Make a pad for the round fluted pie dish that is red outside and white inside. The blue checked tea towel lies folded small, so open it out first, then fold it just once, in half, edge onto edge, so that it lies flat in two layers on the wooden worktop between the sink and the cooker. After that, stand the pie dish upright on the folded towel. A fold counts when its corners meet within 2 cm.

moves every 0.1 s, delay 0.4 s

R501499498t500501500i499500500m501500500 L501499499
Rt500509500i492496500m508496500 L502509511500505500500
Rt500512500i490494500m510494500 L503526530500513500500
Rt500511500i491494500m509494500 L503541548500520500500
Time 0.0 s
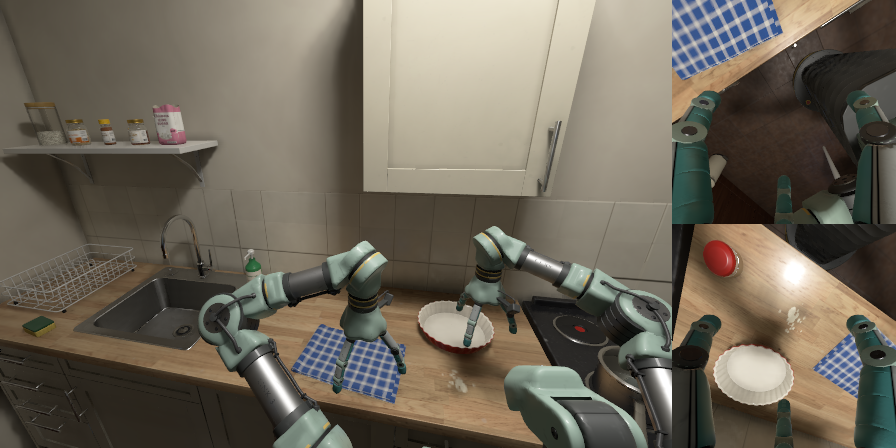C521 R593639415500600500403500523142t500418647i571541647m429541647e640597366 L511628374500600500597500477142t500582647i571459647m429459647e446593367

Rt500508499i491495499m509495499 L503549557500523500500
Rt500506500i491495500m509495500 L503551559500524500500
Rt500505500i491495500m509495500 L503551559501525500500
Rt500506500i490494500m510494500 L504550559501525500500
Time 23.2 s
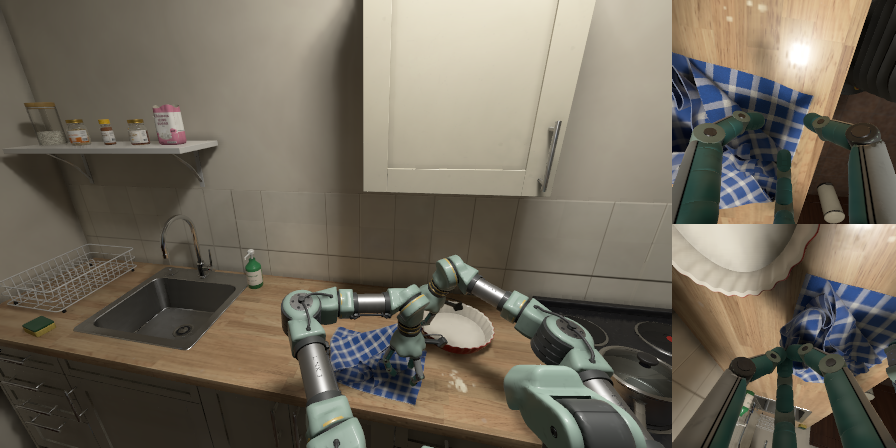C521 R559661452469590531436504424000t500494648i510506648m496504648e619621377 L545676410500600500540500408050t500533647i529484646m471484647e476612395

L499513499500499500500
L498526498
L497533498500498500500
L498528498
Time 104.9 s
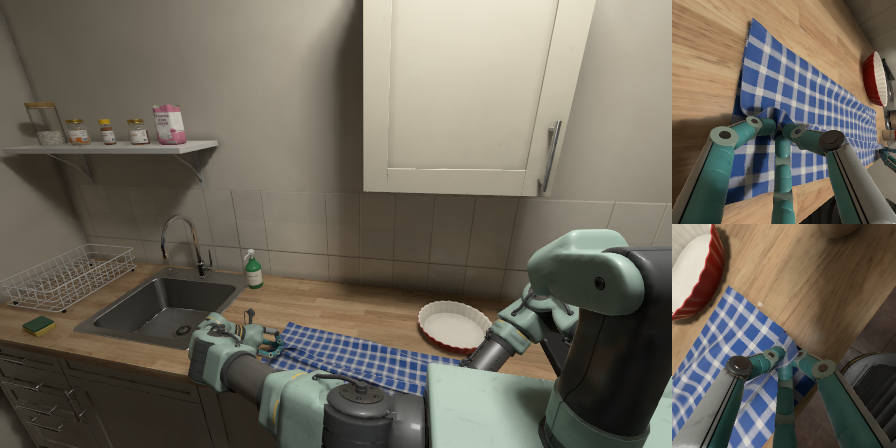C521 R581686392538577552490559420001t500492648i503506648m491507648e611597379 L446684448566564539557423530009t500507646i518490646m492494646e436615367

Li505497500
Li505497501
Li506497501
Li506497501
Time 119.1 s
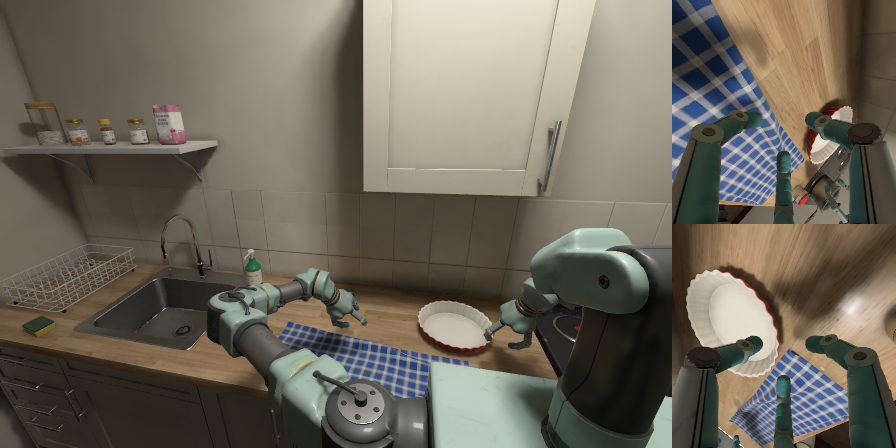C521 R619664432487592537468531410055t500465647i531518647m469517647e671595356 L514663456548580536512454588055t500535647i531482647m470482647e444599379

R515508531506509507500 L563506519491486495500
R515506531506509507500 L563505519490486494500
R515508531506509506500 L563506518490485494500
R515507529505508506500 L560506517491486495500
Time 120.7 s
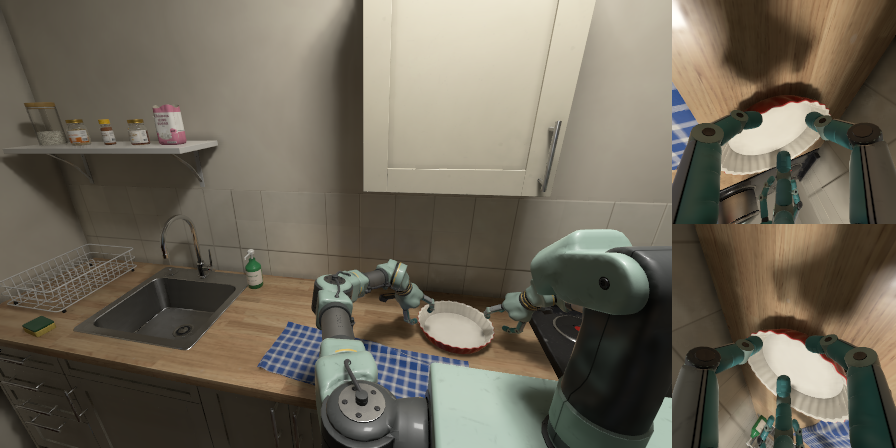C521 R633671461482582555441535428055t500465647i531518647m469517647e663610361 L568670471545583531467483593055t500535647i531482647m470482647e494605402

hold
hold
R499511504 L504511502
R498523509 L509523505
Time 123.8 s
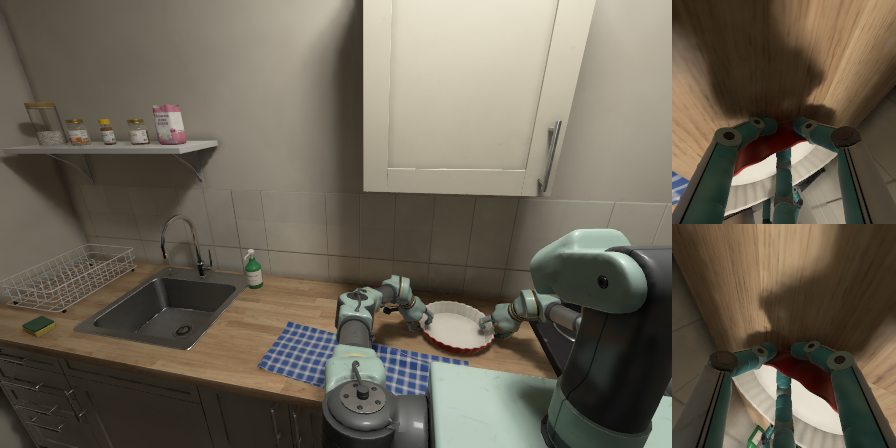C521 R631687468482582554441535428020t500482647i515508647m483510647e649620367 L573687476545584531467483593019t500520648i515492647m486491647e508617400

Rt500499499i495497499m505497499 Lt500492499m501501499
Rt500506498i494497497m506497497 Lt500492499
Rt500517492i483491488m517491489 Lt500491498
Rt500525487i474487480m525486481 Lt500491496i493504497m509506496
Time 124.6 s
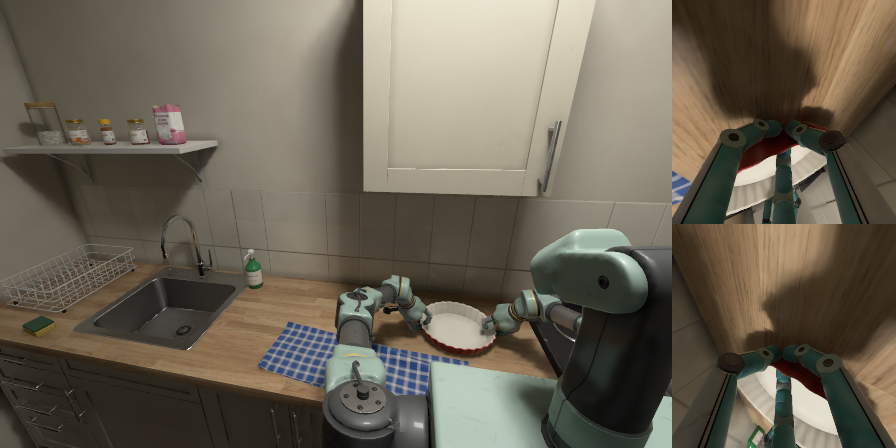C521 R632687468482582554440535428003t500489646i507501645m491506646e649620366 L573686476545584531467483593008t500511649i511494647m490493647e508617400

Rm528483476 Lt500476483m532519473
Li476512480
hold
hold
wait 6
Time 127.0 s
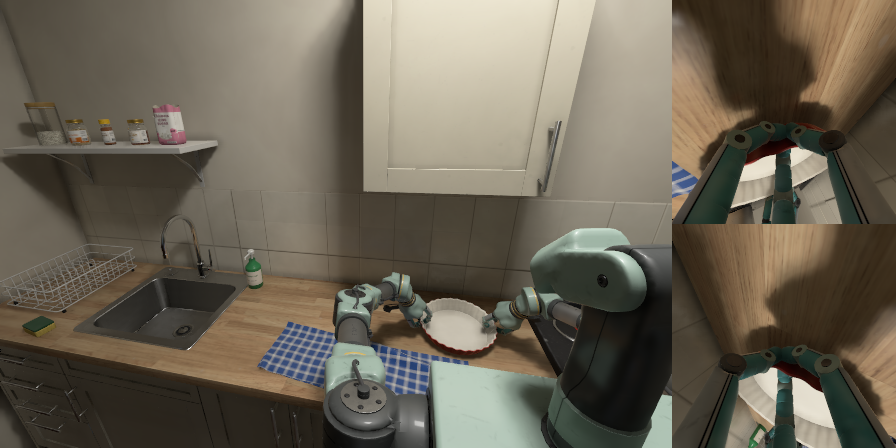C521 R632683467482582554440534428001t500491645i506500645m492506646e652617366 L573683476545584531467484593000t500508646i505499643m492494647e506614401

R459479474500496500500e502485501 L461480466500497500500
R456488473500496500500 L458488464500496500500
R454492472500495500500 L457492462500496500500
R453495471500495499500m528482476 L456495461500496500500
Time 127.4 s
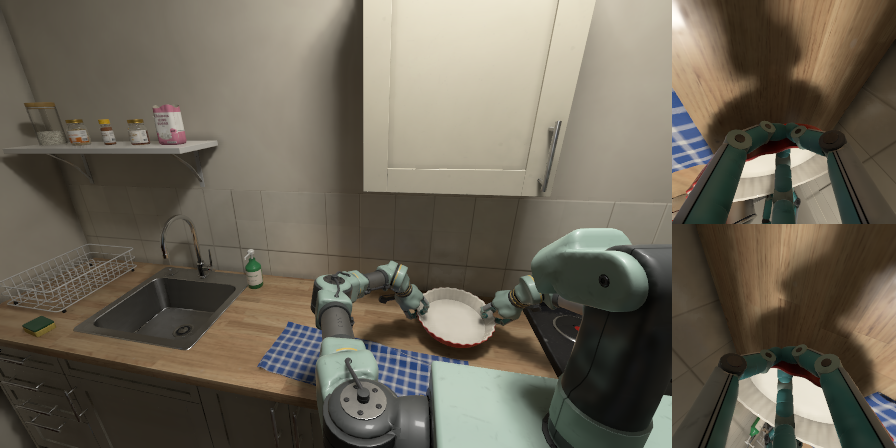C521 R625670464480582554442535426001t500491645i506500645m492506646e658609364 L567670471544583533465483592000t500508646i505500643m492494647e491604401

R453496470500495500500 L456495461500496500500
R453496470500495500500 L456495461500496500500
R453496471500495500500 L456495461500497500500
R454496471500495499500 L457495461500497500500e459494470
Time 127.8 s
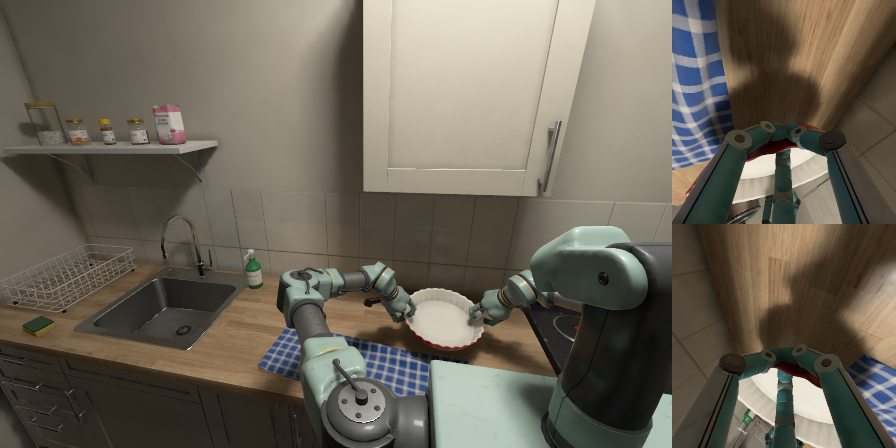C521 R611666456478582553445535424001t500491645i506500645m492506646e660605364 L552666460543583535460483590000t500508646i505500643m492494647e472599397

R454496471500495499500 L457496461500496500500
R454496471500495500500 L457495462500496500500
R455498471500495500500 L458498462500496500500
R457501472500495500500e478501510 L460500464500497500500
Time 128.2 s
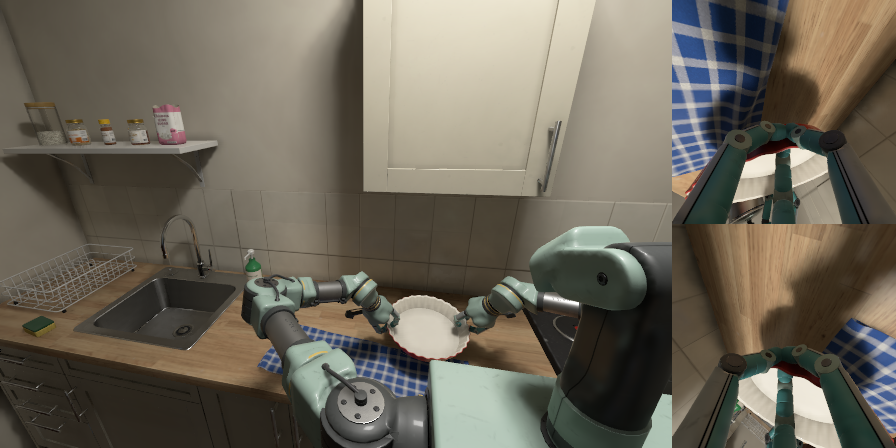C521 R595666447475582552449535421001t500491645i506500645m492506646e658605365 L536666448541583537455483588000t500508646i505500643m492494647e455598388

R461506475501496500500 L465506467500497500500
R466512479501496500500 L470512472500497501500
R474518483 L478518478
R482523487 L485522484
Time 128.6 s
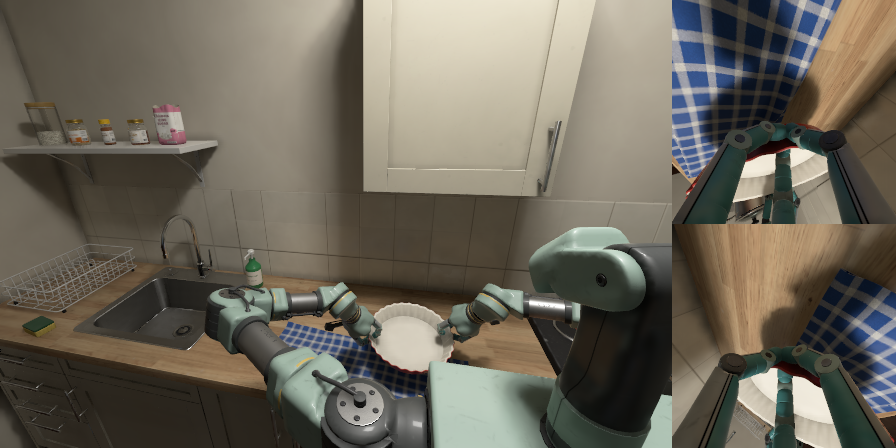C521 R579666438472582550454534418001t500491645i506500645m492506646e653605368 L520666436540583539451483585000t500508646i505500643m492494647e440597375

R489526492500498500500 L492524490500500500500
R494526495 L497525494
R497523497 L500523497e506509507
R499520498 L502520498e506507508
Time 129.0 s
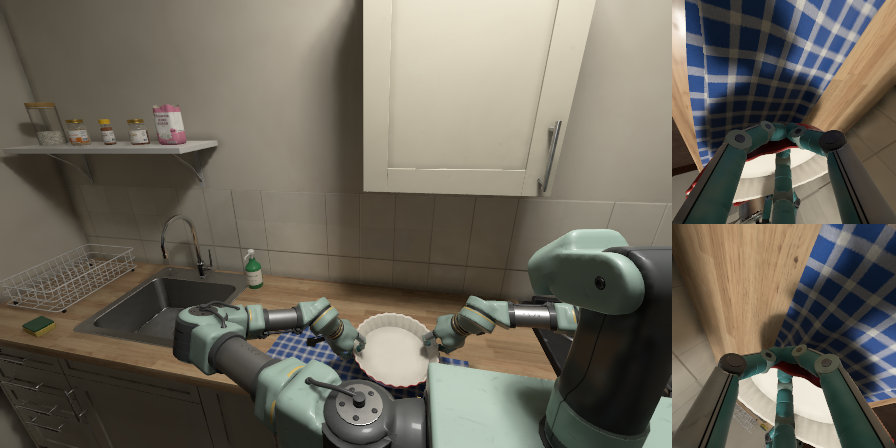C521 R566671431470582549457535417001t500491645i506500645m492506646e646610371 L507672426537584540447484583000t500508646i505500643m492494647e430600363

R499516498 L502515498e506505508
R500513498 L503512498
R500509498 L503508498
hold
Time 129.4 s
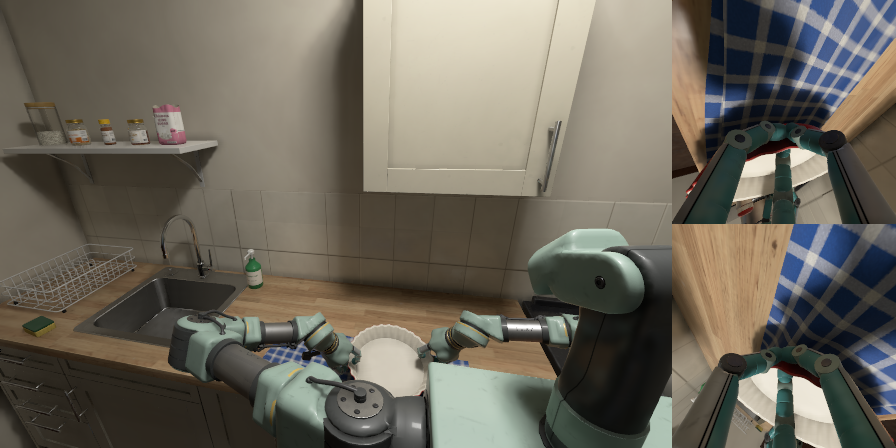C521 R564680430469582549458534416001t500491645i506500645m492506646e644615370 L505680425538584540447484583000t500508646i505500643m492494647e430603363

hold
R499498498501500499500 L502498499
hold
hold
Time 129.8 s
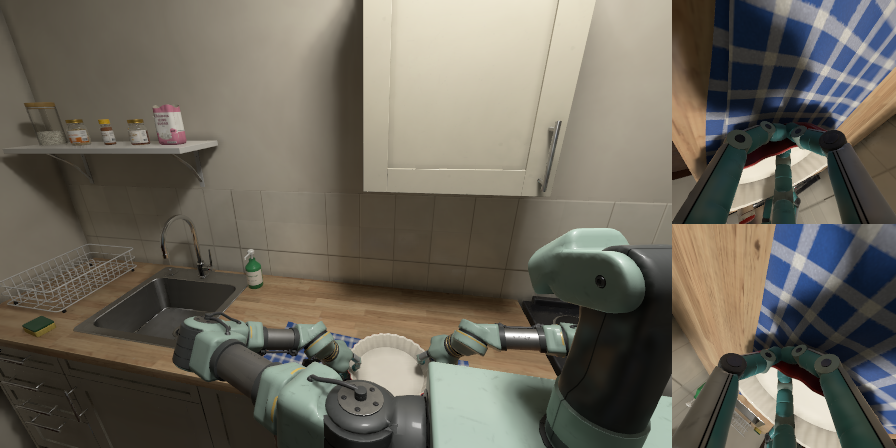C521 R564686430469582549458534416001t500491645i505500644m492506646e643619369 L505686424538584540447484583000t500508646i505500643m492494647e432604365

hold
Rt500519488i477490481m525485480 Lt500480486i480509483m528517477
Rt500504495i493499493m509494491 Lt500496494i495500495m511507490
Rt500486500i513511501m490505499 Lt500513499i514489502m490495498
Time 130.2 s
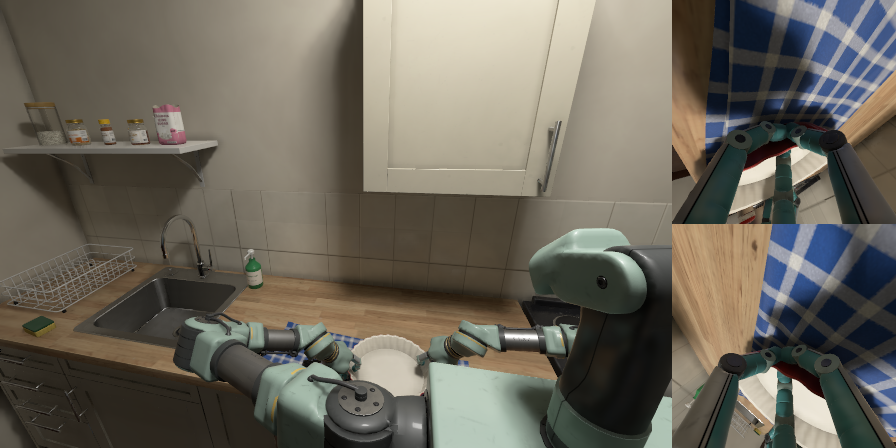C521 R564686430470582549458534416001t500491646i505500644m491506646e643620369 L505686425538584540447484583000t500508646i505500643m491494647e432605365

Rt500481501i521516502m483509501 Lt500516500i521485504m483490500
R500497499t500478502i523518503m480510502 Lt500522502i524483505m481489502
Rt500487501i516511502m487507502 Lt500518501i515490503m487492502
Rt500496500i506503501m495502501 Lt500507501i505497501m495497501
Rt500501500i500499500 Lt500500501
Lt500497500
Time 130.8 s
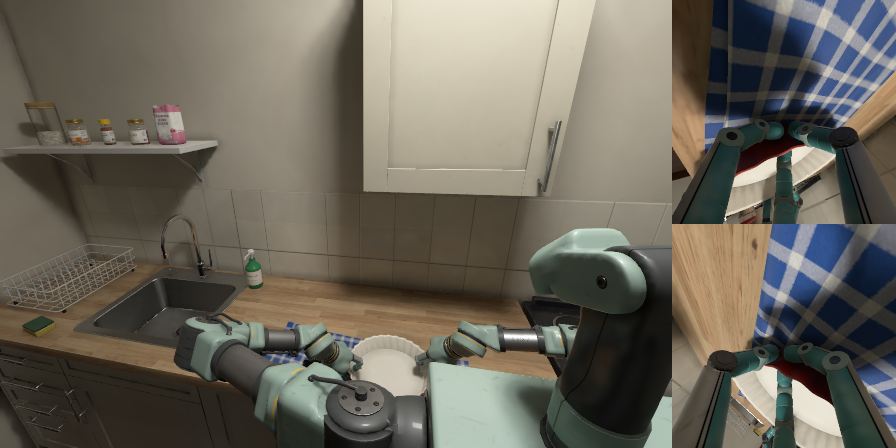C521 R564686430470582549458535416028t500476646i518510645m481511645e642620369 L506686425538583540447484583026t500521645i518490645m482489645e432605365

Ri499499500m501500500
hold
hold
hold
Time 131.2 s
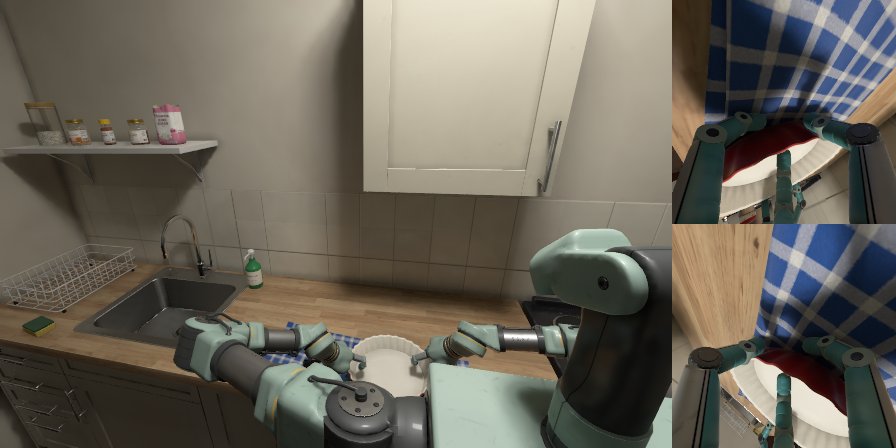C521 R564686430470582549458535416047t500468646i528516646m473516647e642620369 L506686425538583540447484583047t500533647i527484647m473484647e432605365

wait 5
R503491496 L500491497
R505478492 L496478493
R510464490e515475501 L492464490
R515456489e518467501 L487456488
R521450492 L483450488
R527446494 L478446488
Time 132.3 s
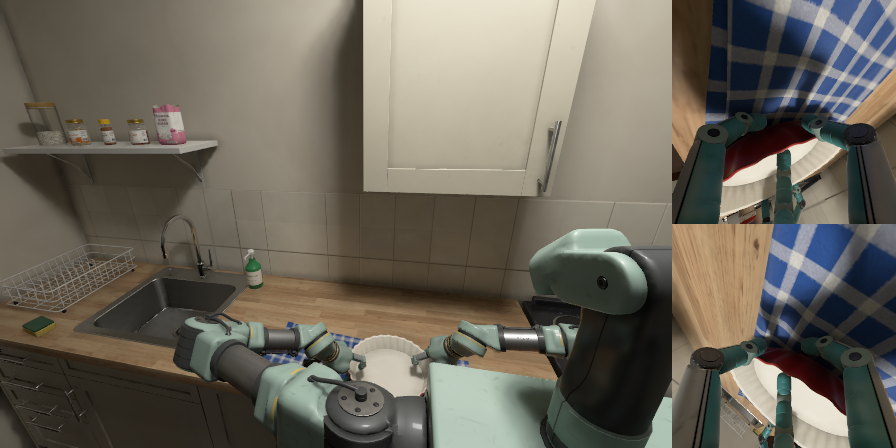C521 R564685429470582549458535416046t500469646i527515646m473516647e642619369 L505685424538584540447484583046t500531646i527485647m473484647e432604365

R531443498 L475443489
R534442499 L473441490
R529451500 L478451492
R518469499 L487469494
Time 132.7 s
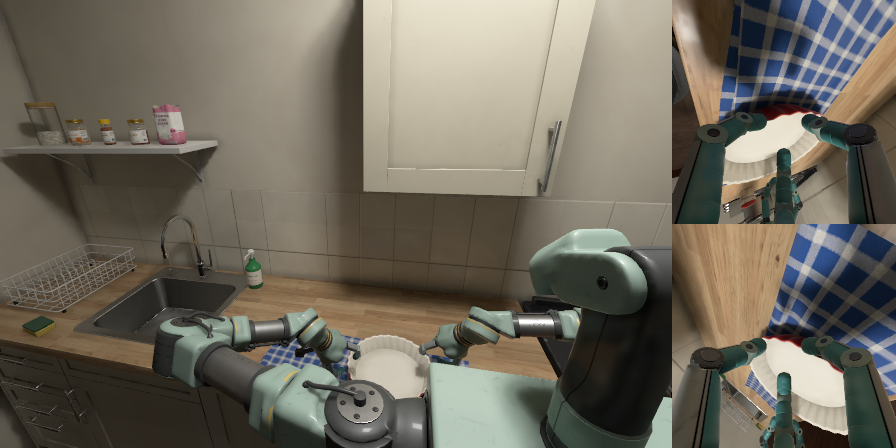C521 R569671426470582549458535416045t500469646i527515646m473516647e649609369 L500671421537583540447483583046t500531646i527485647m473484647e427599357

R508487499
hold
hold
hold
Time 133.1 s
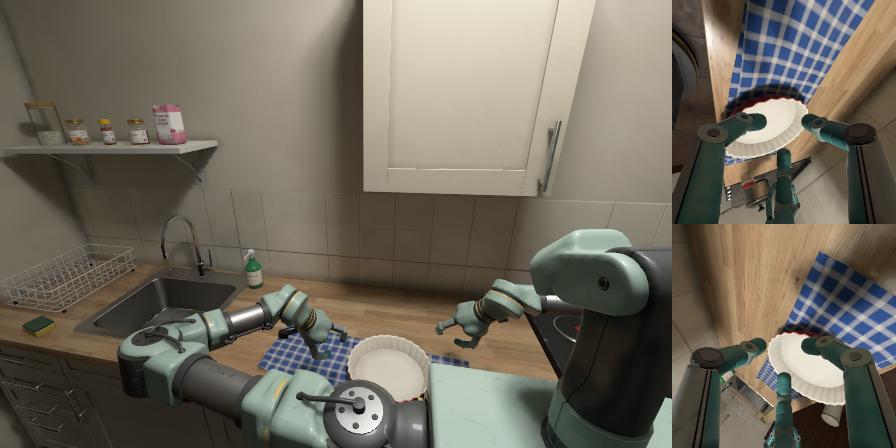C521 R580651426470582549458535416045t500469646i527515646m473516647e660595364 L491651418538583541447483583046t500531646i527485647m473484647e420595344

hold
hold
R502499497
L501498498
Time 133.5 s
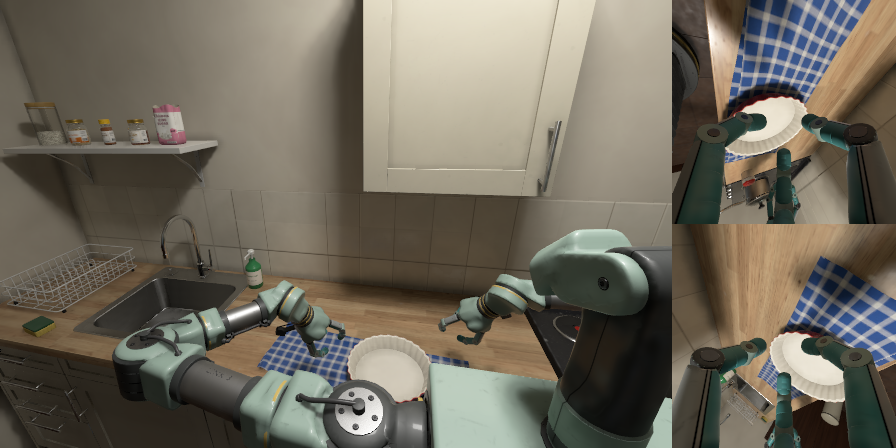C521 R580651426470582549458535416045t500469646i527515646m473516647e660595364 L491651419538583540447484583046t500531646i527485647m473484647e420595344

R502499498
hold
hold
hold
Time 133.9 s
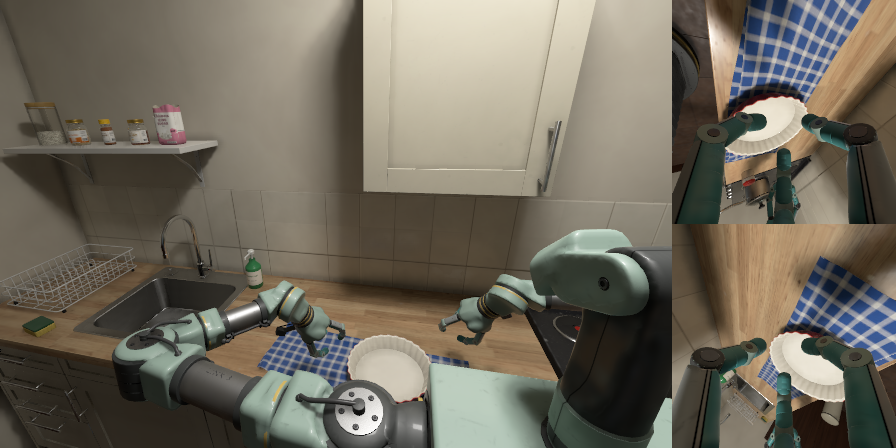C521 R581651426470582549458535416045t500469646i527515646m473516647e660595364 L491651418538583540447484583046t500531646i527485647m473484647e420595344

hold
hold
hold
hold
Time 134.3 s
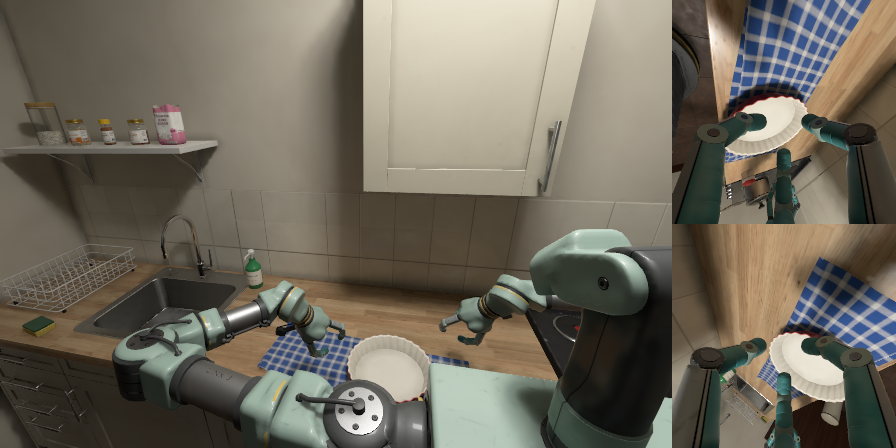C521 R581651426470582549458535416045t500469646i527515646m473516647e661595364 L491651418538583540447484583046t500531646i527485647m473484647e420595344

hold
hold
hold
hold
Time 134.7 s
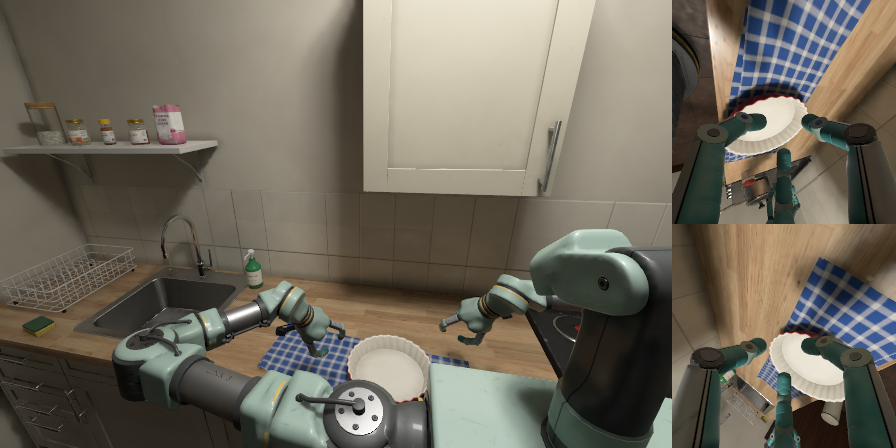C521 R581651426470582549458535416045t500469646i527515646m473516647e661595364 L491651418538583540447484583046t500531646i527485647m473484647e420595344

done
